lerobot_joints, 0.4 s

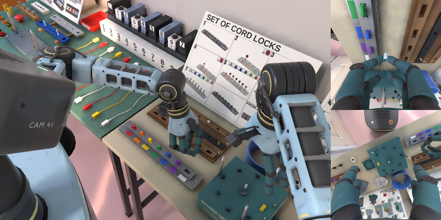R joints 89 1 -73 72 -96 106 161, 471 56 249, 0 0 -100, 0 100 0, 112, tips 19 -66 131, 19 66 131, -19 66 131, -19 -66 131. L joints 24 71 -37 119 -102 71 59, 416 251 70, 13 -31 -94, 93 37 0, 4, tips 18 9 130, 19 -11 131, -19 -5 130, -19 6 130. Torso joints 680. Base. Camera 158 -196 791, 26 63 -73, 92 -40 -2
{"right_j1.pos": 89.0, "right_j2.pos": 0.8, "right_j3.pos": -73.2, "right_j4.pos": 72.4, "right_j5.pos": -96.3, "right_j6.pos": 105.7, "right_j7.pos": 160.6, "right_grip.pos": 100, "right_thumb_x.pos": 18.6, "right_thumb_y.pos": -65.8, "right_thumb_z.pos": 131.2, "right_index_x.pos": 18.6, "right_index_y.pos": 65.7, "right_index_z.pos": 131.2, "right_middle_x.pos": -18.6, "right_middle_y.pos": 65.7, "right_middle_z.pos": 131.2, "right_ring_x.pos": -18.6, "right_ring_y.pos": -65.7, "right_ring_z.pos": 131.2, "left_j1.pos": 23.7, "left_j2.pos": 70.8, "left_j3.pos": -37.3, "left_j4.pos": 118.9, "left_j5.pos": -101.7, "left_j6.pos": 71.0, "left_j7.pos": 59.2, "left_grip.pos": 4, "left_thumb_x.pos": 18.2, "left_thumb_y.pos": 9.3, "left_thumb_z.pos": 130.3, "left_index_x.pos": 18.6, "left_index_y.pos": -11.0, "left_index_z.pos": 130.7, "left_middle_x.pos": -18.6, "left_middle_y.pos": -5.3, "left_middle_z.pos": 130.3, "left_ring_x.pos": -18.6, "left_ring_y.pos": 6.5, "left_ring_z.pos": 130.1, "t1.pos": 679.8, "forward.pos": 0.0, "left.pos": 0.0, "turn_left.pos": 0.0}

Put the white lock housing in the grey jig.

{"right_j1.pos": 89.0, "right_j2.pos": 0.8, "right_j3.pos": -73.2, "right_j4.pos": 72.3, "right_j5.pos": -96.3, "right_j6.pos": 105.7, "right_j7.pos": 160.6, "right_grip.pos": 100, "right_thumb_x.pos": 18.6, "right_thumb_y.pos": -65.8, "right_thumb_z.pos": 131.2, "right_index_x.pos": 18.6, "right_index_y.pos": 65.7, "right_index_z.pos": 131.2, "right_middle_x.pos": -18.6, "right_middle_y.pos": 65.7, "right_middle_z.pos": 131.2, "right_ring_x.pos": -18.6, "right_ring_y.pos": -65.7, "right_ring_z.pos": 131.2, "left_j1.pos": 24.9, "left_j2.pos": 64.9, "left_j3.pos": -40.6, "left_j4.pos": 125.1, "left_j5.pos": -109.3, "left_j6.pos": 73.9, "left_j7.pos": 69.4, "left_grip.pos": 0, "left_thumb_x.pos": 18.2, "left_thumb_y.pos": 3.1, "left_thumb_z.pos": 127.8, "left_index_x.pos": 18.6, "left_index_y.pos": -1.8, "left_index_z.pos": 127.0, "left_middle_x.pos": -18.6, "left_middle_y.pos": 2.5, "left_middle_z.pos": 126.5, "left_ring_x.pos": -18.6, "left_ring_y.pos": -1.4, "left_ring_z.pos": 126.4, "t1.pos": 679.8, "forward.pos": -0.1, "left.pos": 0.0, "turn_left.pos": 0.0}
